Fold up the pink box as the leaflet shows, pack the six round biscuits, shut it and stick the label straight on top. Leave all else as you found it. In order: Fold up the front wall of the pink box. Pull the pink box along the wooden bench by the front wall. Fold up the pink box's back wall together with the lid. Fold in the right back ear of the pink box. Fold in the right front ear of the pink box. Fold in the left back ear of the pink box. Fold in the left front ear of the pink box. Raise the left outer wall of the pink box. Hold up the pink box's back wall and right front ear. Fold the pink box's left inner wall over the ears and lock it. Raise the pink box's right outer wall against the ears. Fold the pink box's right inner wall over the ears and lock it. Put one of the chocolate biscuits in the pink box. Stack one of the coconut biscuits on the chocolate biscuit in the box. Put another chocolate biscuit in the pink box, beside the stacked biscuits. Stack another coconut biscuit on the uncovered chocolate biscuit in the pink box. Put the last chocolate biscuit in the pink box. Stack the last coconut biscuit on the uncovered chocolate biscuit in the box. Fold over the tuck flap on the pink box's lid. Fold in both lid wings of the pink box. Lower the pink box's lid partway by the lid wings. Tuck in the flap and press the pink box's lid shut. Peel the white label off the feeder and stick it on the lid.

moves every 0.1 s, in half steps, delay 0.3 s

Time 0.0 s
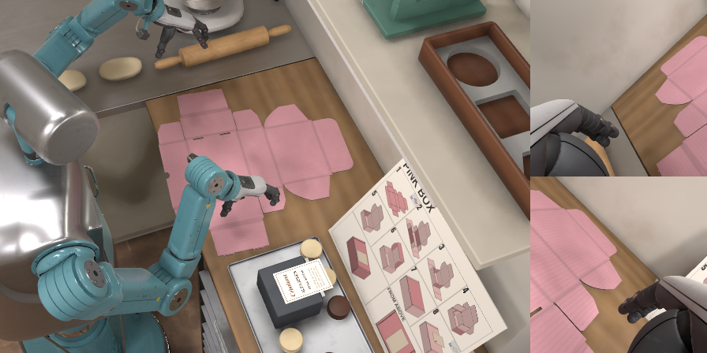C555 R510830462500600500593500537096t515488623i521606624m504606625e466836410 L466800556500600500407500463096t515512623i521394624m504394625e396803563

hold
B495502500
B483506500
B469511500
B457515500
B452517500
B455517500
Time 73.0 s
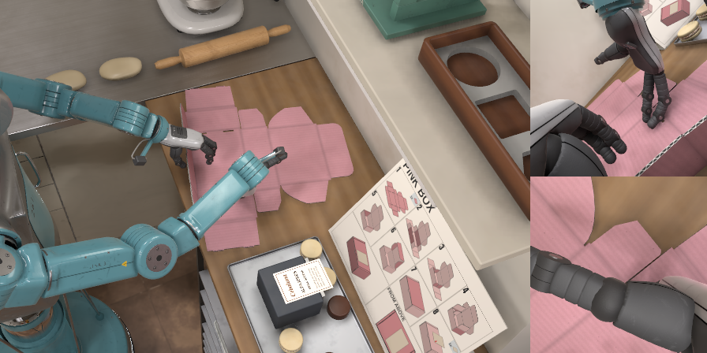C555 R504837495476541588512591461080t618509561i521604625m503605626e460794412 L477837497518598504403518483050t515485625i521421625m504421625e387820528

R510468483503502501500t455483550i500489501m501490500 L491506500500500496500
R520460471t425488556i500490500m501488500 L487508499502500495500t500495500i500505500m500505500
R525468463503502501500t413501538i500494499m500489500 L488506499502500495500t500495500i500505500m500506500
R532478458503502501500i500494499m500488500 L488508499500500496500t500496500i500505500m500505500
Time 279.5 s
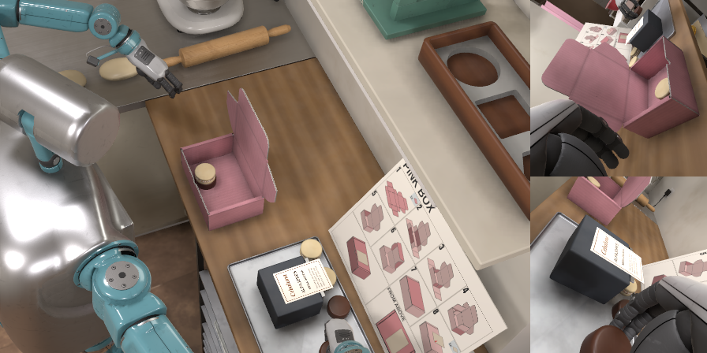C555 R554827378501600500501500600044t515515624i521574626m504573626e500762315 L456816537528595512420517557037t515479624i521428625m504428625e355764544

R448478595
R448486595501496502500
R446490596501496502500
R446492596
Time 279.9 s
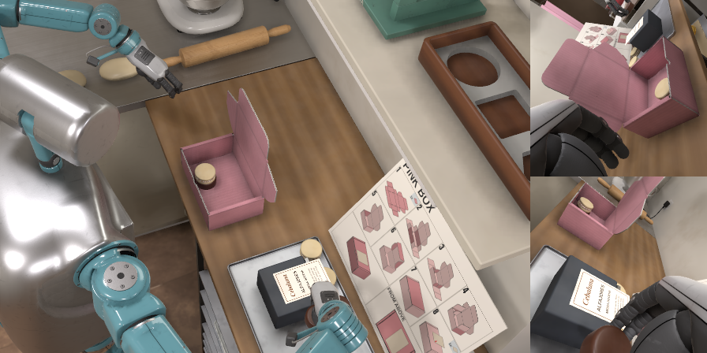C555 R544817395501600500499500600044t515515624i521574626m504573626e503762317 L456816537528595512420517557037t515479624i521428625m504428625e355764544

R446494596502496499500e548498549
R447498593
R448498595500496500500
R448500595
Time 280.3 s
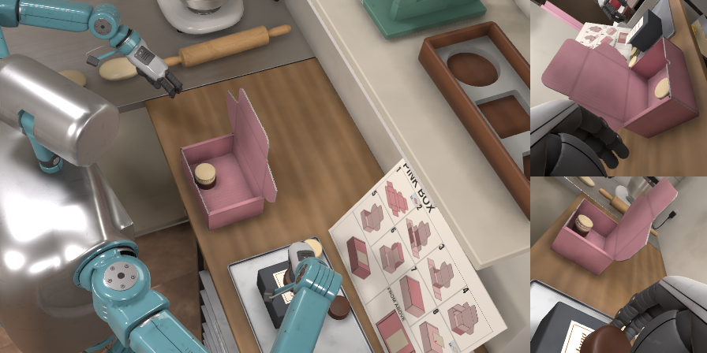C555 R533815415500600500496500600044t515515624i521574626m504573626e512763326 L456816537528595512420517557037t515479624i521428625m504428625e355764544

R449500597501496502500
R449502597e545498592
R450502599502496499500
R452502600
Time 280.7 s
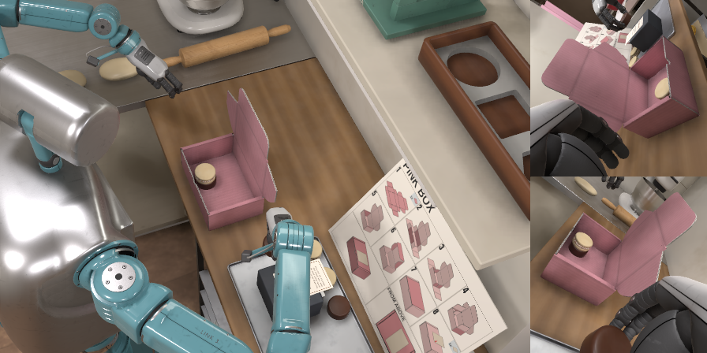C555 R521815437500600499493501600044t515515624i521574626m504573626e523763342 L456816537528595512420517557037t515479624i521428625m504428625e355764544

R452506600502496499500
R454506599e518502610
R457508600
R459512601
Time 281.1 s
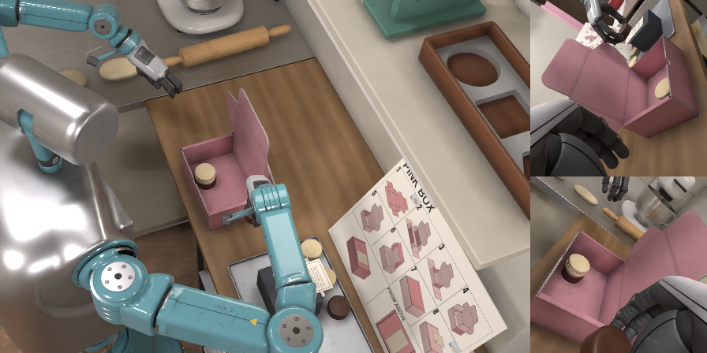C555 R511816455500600500491500600044t515515624i521574626m504573626e530763364 L456816537528595512420517557037t515479624i521428625m504428625e355763544

R461518600
R466532592
R474554579e479530581
R485566555
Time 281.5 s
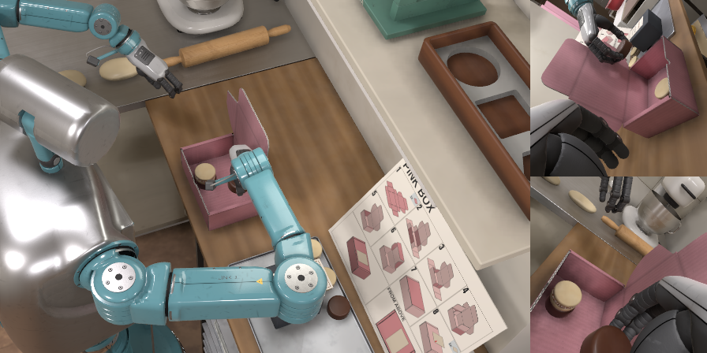C555 R502818476501600500490500600044t515515624i521574626m504573626e530765388 L456816537528595512420517557037t515479624i521428625m504428625e355764544

R495564524
R502560504
R503556497
R504556498
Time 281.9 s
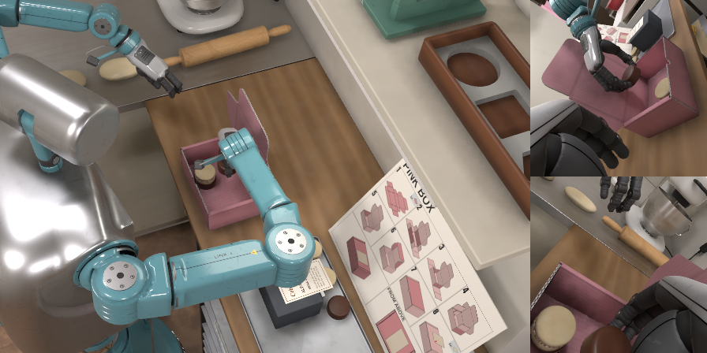C555 R497829491500600500490500600044t515515624i522574626m504573626e526772400 L456816537528595512420517557037t515479624i521428625m504428625e355763544

R502554499500498500500i499492498m500493498
R502548499
R500532500
R500520500
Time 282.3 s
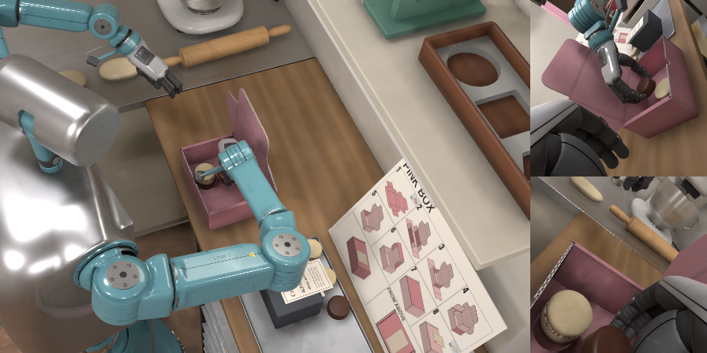C555 R497842491500600500490500599043t515515624i521574626m504573626e525779400 L456816537528595512420517557037t515479624i521428625m504428625e355763544

R500514500
R500508500
hold
hold
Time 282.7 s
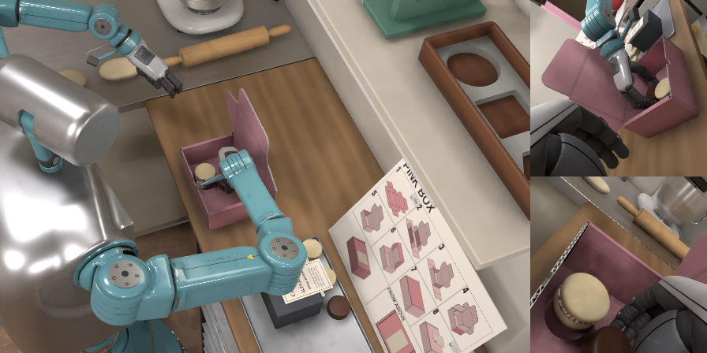C555 R497847491500600500489500599043t515515624i521574625m504573625e524782400 L456816537528595512420517557037t515479624i521428625m504428625e355763544

R500500500t500510499i500495499m501495499
Rt500503500i500498500m500498500
Rt500499500i500501500m500501500
Rt500499500i500501500m500501500
Rt500498500i500502500m500502500
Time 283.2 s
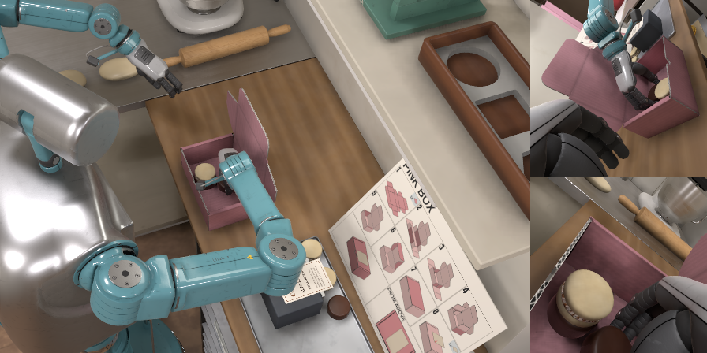C555 R497848491501600500489500599044t515514624i521574625m504573626e524782400 L456816537528595512420517557037t515479624i521428625m504428625e355763544

Rt500498500i500502500m500503500
Rt500495500i500506500m500507500
Rt500495500i500508500m500510500
Rt500497500i500507500
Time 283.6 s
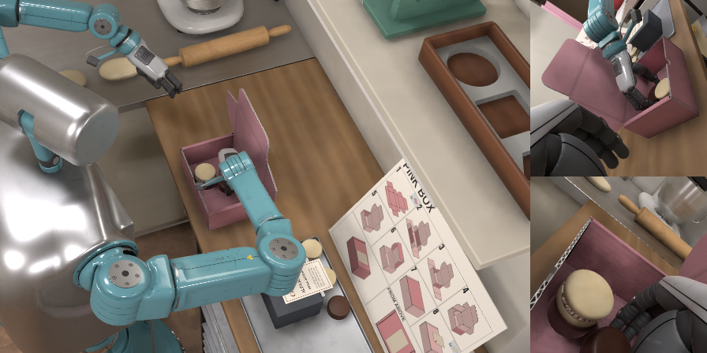C555 R497848491501600500489500599049t515512625i521576625m504575626e524782400 L456816537528595512420517557037t515479624i521428625m504428625e355763544

Rm500504499
Rt500501500
hold
hold
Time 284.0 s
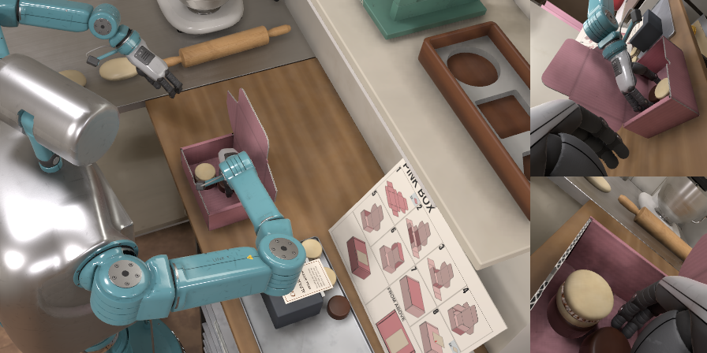C555 R497848491501600500489500599061t515508625i521584625m504584626e524782400 L456816537528595512420517557037t515479624i521428625m504428625e355763544

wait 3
R500476500e506480499
R499452498
R499438498
R498444501
R499464503
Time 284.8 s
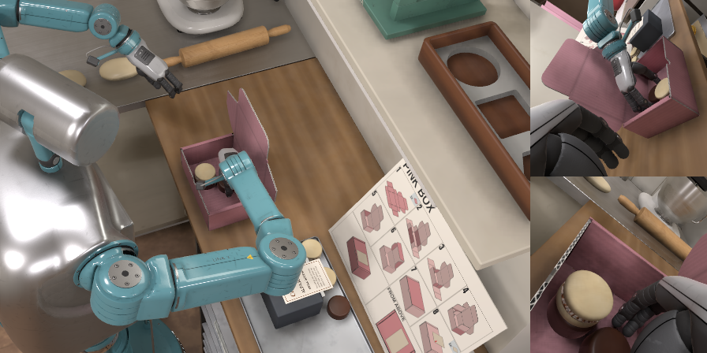C555 R498845491501600500489500599060t515509625i521584625m504584625e525779400 L456816537528595512420517557037t515479624i521428625m504428625e355764544

R500488500
R500498500
hold
hold
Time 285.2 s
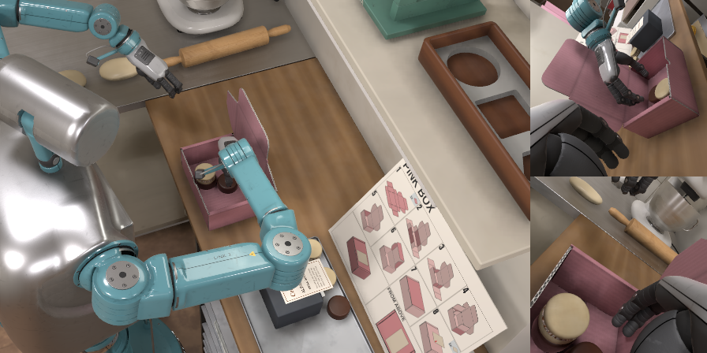C555 R497835491501600500489500599060t515509625i521584625m504584625e526775400 L456816537528595512420517557037t515479624i521428625m504428625e355764544

R502462484500494500500t500497500i500503500m500503500
R504426463500488500500
R510424434500486500500i500503500e522448436
R516446412500486500500
R521466399500486500500
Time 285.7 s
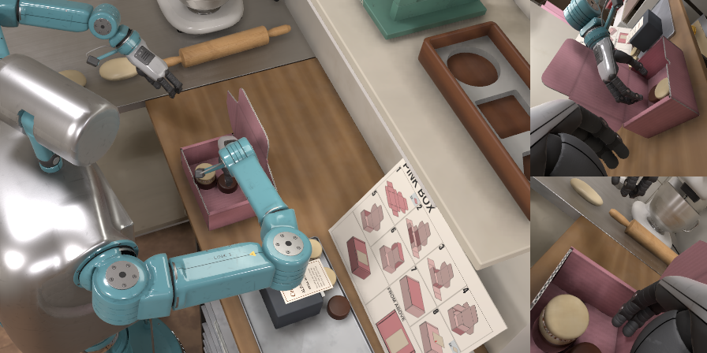C555 R498830489501600500487500599063t515508625i521586625m504586625e528771396 L456816537528595511420517557037t515479624i521428625m504428625e355764544

R527478394498484501500
R534488393498484501500
R539492395498486501500
R545496399498486501500
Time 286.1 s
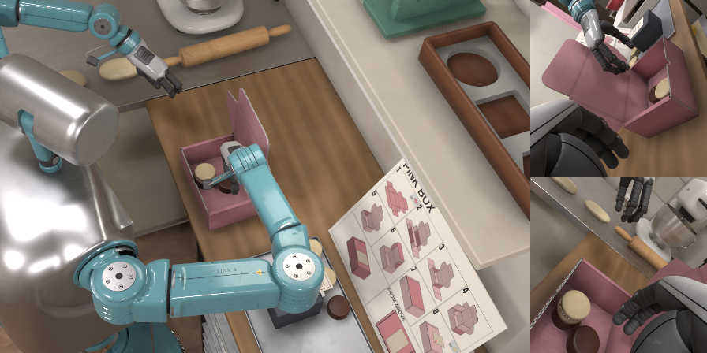C555 R501820471501600501477499597066t515506625i521588625m504587625e531765376 L456816537528595512420517557037t515479624i521428625m504428625e355763544

R554498404498484501500
R565500410498484501500e474496417
R575500419498486501500
R586500433498486501500
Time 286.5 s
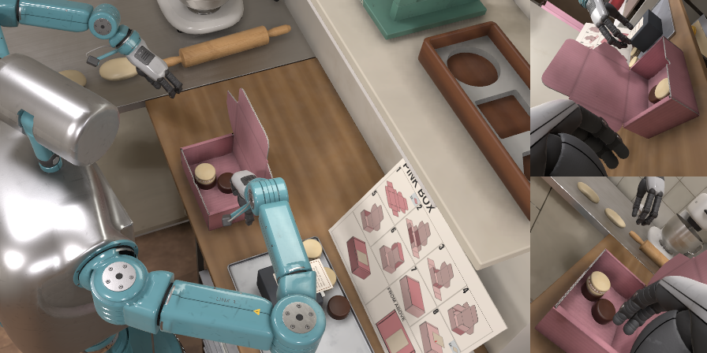C555 R510818450501600501467500594066t515506625i521588625m504587625e528765354 L456816537528595511420517557037t515479624i521428625m504428625e355763544

R595504452498484501500
R601508481498484501500
R602514512500486500500
R587530543499486498500e528512584
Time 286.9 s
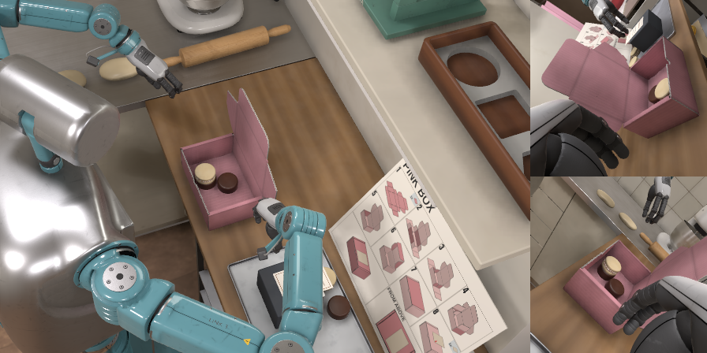C555 R526818434501600501457500590066t515506625i521588625m504587625e524765344 L456816537528595512420517557037t515479624i521428625m504428625e355764544

R566548560499486498500
R539574553499486498500
R518588536499486498500
R505562517
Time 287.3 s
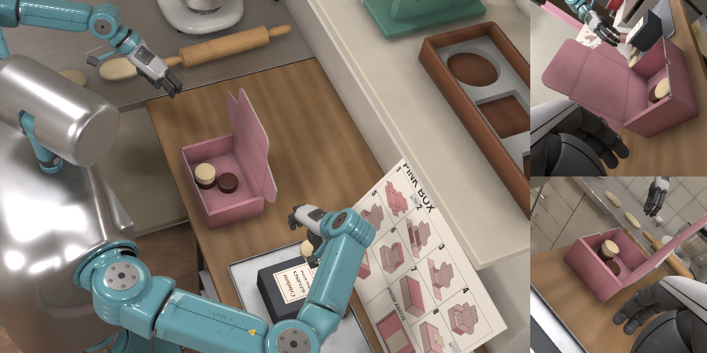C555 R546822438500600501447499585066t515506625i521588625m504587625e529768360 L456816537528595512420517557037t515479624i521428625m504428625e355763544

R501524506
R500502500499500498500
R500500500
hold
